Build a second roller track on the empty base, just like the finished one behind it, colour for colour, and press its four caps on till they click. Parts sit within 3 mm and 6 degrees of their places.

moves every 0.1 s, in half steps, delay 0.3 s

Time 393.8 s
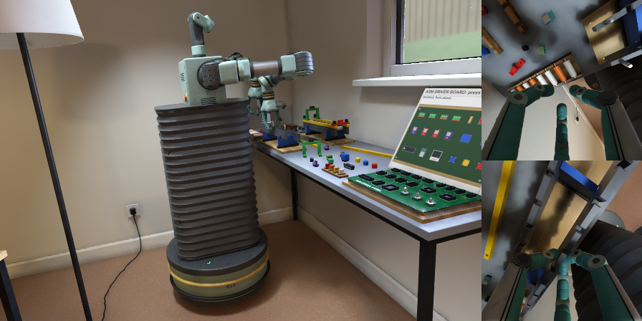C514 R533567670503600500404503473003t500487645i506506643m495506643e563492610 L518551735495598518526519405029t500523647i520489646m480489646e493475785

R496508499
R498512499t500519489
R499516498
R499514498
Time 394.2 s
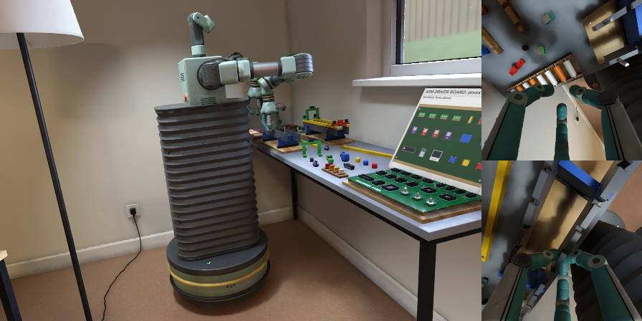C514 R533570670503600500404503473003t500487645i505506643m495506643e563494610 L518551735495598518526519405029t500523647i520489646m480489646e493475785

hold
hold
hold
Rt500514492i486490490m513490490
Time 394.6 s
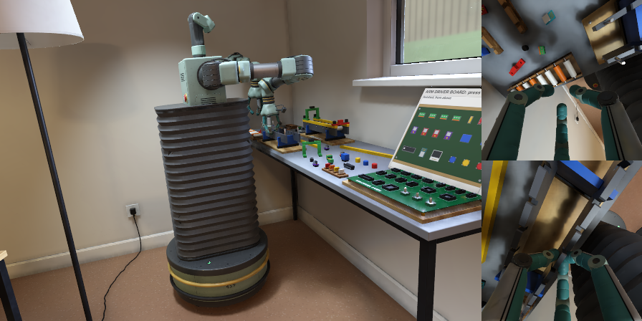C514 R533572670503600500404503473003t500487645i505506643m495506643e563496610 L518551735495598518526519405029t500523647i520489646m480489646e493475785

Rt500505498i495497497m505497497
Rt500499500i501500500m499500500
Rt500498500i502501500m498501500
Rt500497500i502501500m498501500
Rt500497500i503502500m497502500
Rt500493500i510504502m491504502
Ri510504503m490504503
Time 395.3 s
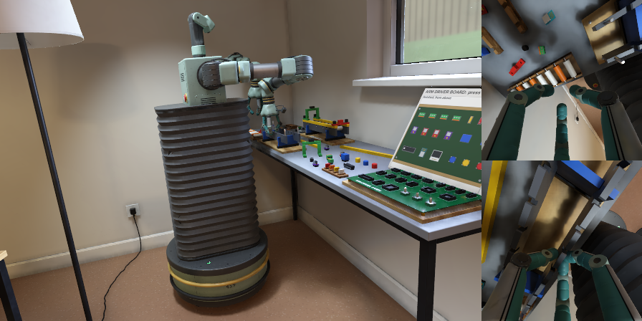C514 R533572670503600500404503473007t500485646i507507643m493507643e563496610 L518551735495598518526519405029t500523647i520489646m480489646e493475785

Ri508503502m491503502
Rt500499501
R499494498i503501501m497501501 L498502499
R499482498 L496526499
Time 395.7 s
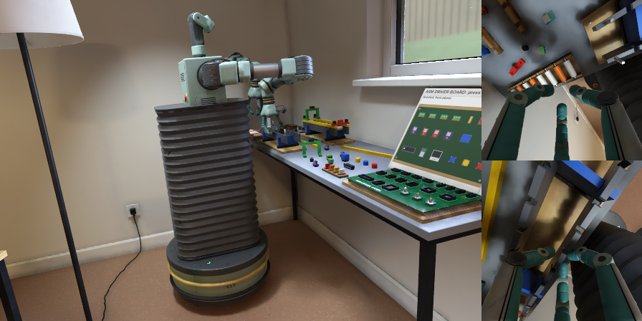C514 R533572670503600500404503473022t500478646i515510645m486510645e563496610 L518551735495598518526519405029t500523647i520489646m480489646e493475786

R501464498 L494556502
R508442492 L492590502
R522426482 L494612500501500498500
R547426461 L494614500
